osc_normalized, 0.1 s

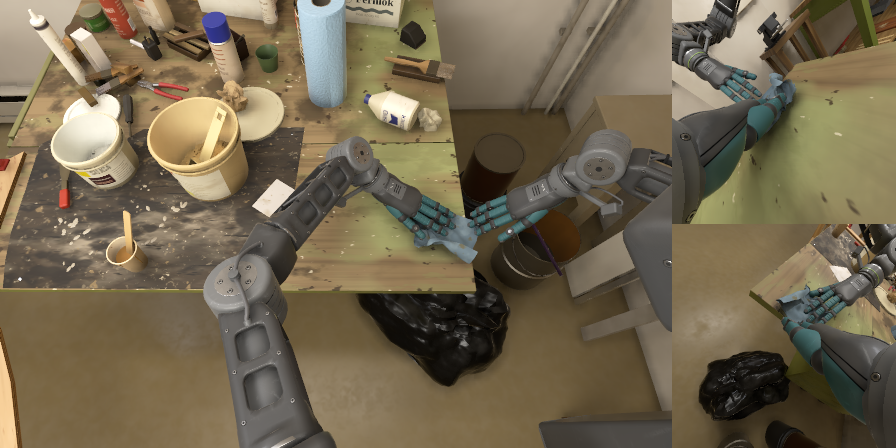R 476 -205 820, -2 -25 -97, 10 96 -26, 30, tips 56 104 74, 27 143 97, 4 153 102, -18 144 98. L 549 33 770, 1 -19 -98, 52 84 -16, 30, tips 56 -104 74, 27 -144 97, 5 -154 101, -18 -147 96. Base. Camera 145 215 1587, 46 -3 -89, -13 -99 -4

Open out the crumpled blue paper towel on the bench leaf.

[0.004, -0.003, -0.022, 0.000, 0.000, 0.000, 0.38, 0.000, 0.000, 0.000, 0.000, 0.000, 0.000, 0.000, 0.000, 0.000, 0.000, 0.000, 0.000, 0.000, 0.000, 0.000, 0.000, 0.000, 0.000, 0.70, 0.000, 0.000, 0.000, -0.004, 0.016, 0.023, 0.000, 0.000, 0.000, 0.000, 0.000, 0.000, 0.000, 0.000, 0.000]
